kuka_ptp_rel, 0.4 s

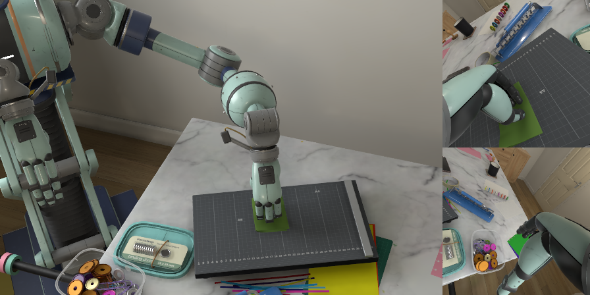R joints 109 20 -87 107 -108 92 -93, 514 10 1047, 0 0 -100, 100 0 0, 96, tips 15 -12 123, 21 106 124, 4 106 125, -13 107 122. L joints 43 53 -29 81 64 -76 -8, 596 431 814, -15 5 -99, -94 31 16, 11, tips 15 -34 125, 21 -58 124, 4 -62 125, -13 -56 121. Torso joints 319. Camera 1459 49 1891, -69 24 -68, 39 92 -8

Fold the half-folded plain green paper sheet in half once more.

R: PTP_REL {A1 0.01, A2 0.07, A3 0.02, A4 0.10, A5 0.01, A6 0.01, A7 0.04}
L: PTP_REL {A1 2.90, A2 -1.14, A3 -0.38, A4 -1.13, A5 -0.47, A6 -2.10, A7 0.04}
L: SET_middle({middle_x 0.0, middle_y 2.0, middle_z -0.8})
